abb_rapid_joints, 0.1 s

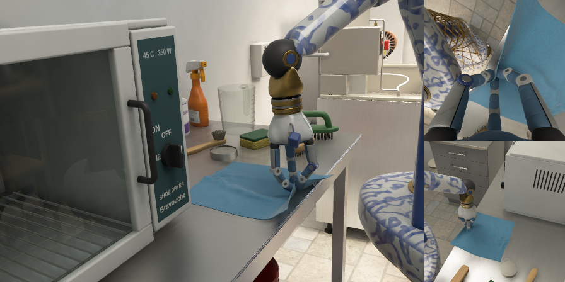R joints -73 15 22 108 -1 61 52, 27 393 30, -7 -6 -100, 73 68 -10, 4, tips 0 -8 147, 10 6 147, -9 6 147. Torso joints 405. Camera -704 714 374, 93 -20 -30, -23 -97 -7
MoveAbsJ [-73.4,14.9,21.6,108.3,-1.1,61.2,52.3], vmax, fine, tool0;
g_MoveTo 4.1;
Set_thumb [0.0,-8.1,146.6];
Set_index [9.5,5.9,147.0];
Set_middle [-9.3,5.8,147.4];
Set_torso [404.8];

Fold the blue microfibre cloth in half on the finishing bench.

MoveAbsJ [-69.8,19.2,21.2,102.0,3.9,68.9,48.1], vmax, fine, tool0;
g_MoveTo 1.7;
Set_thumb [0.0,-6.6,145.9];
Set_index [8.9,5.2,147.3];
Set_middle [-8.3,4.9,147.0];
